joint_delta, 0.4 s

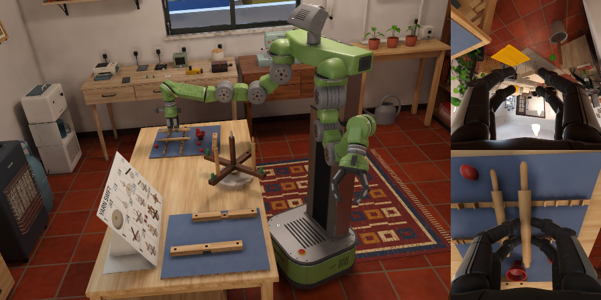R joints 30 47 34 21 135 128 -141, 607 -485 65, 0 0 -100, -41 -91 0, 12, tips 18 -14 145, 18 14 146, -18 14 146, -18 -14 146. L joints 69 -3 73 74 155 126 29, 356 672 242, 54 47 -70, -66 76 0, 37, tips 19 27 146, 18 -26 146, -18 -26 146, -18 26 147. Torso joints 618. Base. Camera 1081 1455 1032, -32 -81 -50, -91 41 -7

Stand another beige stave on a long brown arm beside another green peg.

R501503506496499509495488t500513494i500480490m500479490r500521490 L500500500500500500500501t500499500i500500500m500501500r500500500 B500500500
